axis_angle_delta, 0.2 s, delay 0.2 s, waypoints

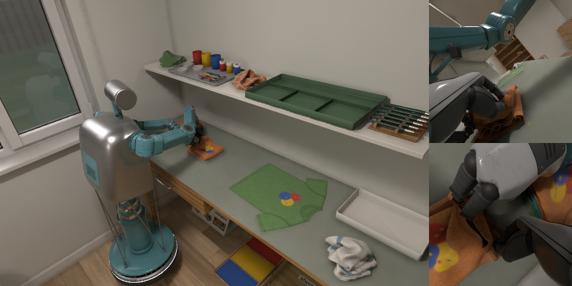R 623 -65 852, 28 -71 -64, 6 68 -73, 0, tips 16 46 121, 21 58 125, 6 57 125. L 502 -48 849, -2 -59 -81, -11 81 -58, 0, tips 13 -47 121, 21 -55 125, 1 -54 125. Base. Camera -486 -1410 1875, 57 64 -52, 71 -70 -9

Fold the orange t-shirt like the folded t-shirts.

right position: -0.1 0.2 -0.3; rotation: -0.85 -0.41 0.35 0.2; thumb: 0.5 3.0 -1.8; index: -0.1 -2.7 -1.3; middle: -0.1 -1.3 -0.7
left position: -0.1 0.2 -0.2; rotation: 0.70 -0.46 0.54 0.7; thumb: 0.7 -3.1 -1.9; index: -0.2 2.6 -1.4; middle: 0.4 1.3 -0.7
base: 0.0 0.0 0.0
